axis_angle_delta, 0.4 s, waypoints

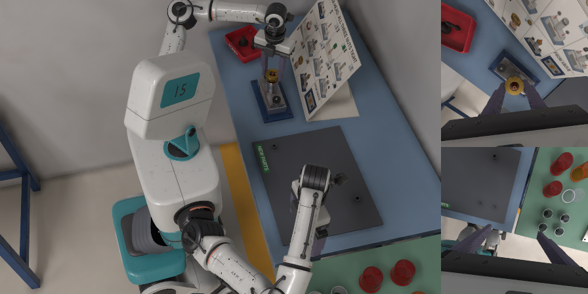R 320 -300 173, 0 0 -100, 0 -100 0, 128. L 475 314 125, 0 0 -100, 68 -74 0, 50. Base. Camera -43 -844 1425, 15 57 -81, 95 -32 -4

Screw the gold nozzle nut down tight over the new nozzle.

right position: 0.0 0.0 0.0
left position: 0.0 -0.2 -0.3; rotation: -0.26 -0.47 -0.84 0.1; gripper: 4.0
base: 0.0 0.0 0.0
